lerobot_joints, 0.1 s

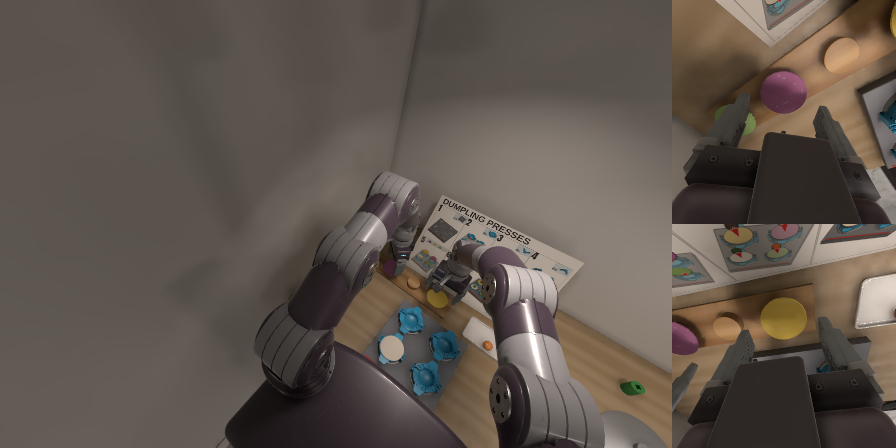R joints -26 74 4 60 0 43 27, 534 41 76, 0 0 -100, -2 -100 0, 84. L joints 4 67 2 81 0 30 -50, 535 224 77, 0 0 -100, -72 -69 0, 84. Torso joints 807. Base. Camera 4 52 880, 50 42 -76, 65 -76 0
{"right_j1.pos": -25.9, "right_j2.pos": 73.8, "right_j3.pos": 3.6, "right_j4.pos": 59.6, "right_j5.pos": 0.0, "right_j6.pos": 43.0, "right_j7.pos": 27.0, "right_grip.pos": 89, "left_j1.pos": 4.2, "left_j2.pos": 66.7, "left_j3.pos": 2.2, "left_j4.pos": 80.7, "left_j5.pos": 0.1, "left_j6.pos": 30.3, "left_j7.pos": -50.5, "left_grip.pos": 89, "t1.pos": 807.0, "forward.pos": 0.0, "left.pos": 0.0, "turn_left.pos": 0.0}

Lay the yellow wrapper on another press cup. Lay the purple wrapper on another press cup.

{"right_j1.pos": -25.9, "right_j2.pos": 75.1, "right_j3.pos": 3.5, "right_j4.pos": 58.6, "right_j5.pos": 0.0, "right_j6.pos": 42.8, "right_j7.pos": 27.1, "right_grip.pos": 89, "left_j1.pos": 4.3, "left_j2.pos": 67.8, "left_j3.pos": 2.3, "left_j4.pos": 79.8, "left_j5.pos": 0.1, "left_j6.pos": 29.9, "left_j7.pos": -50.5, "left_grip.pos": 89, "t1.pos": 806.8, "forward.pos": 0.0, "left.pos": 0.3, "turn_left.pos": 0.0}
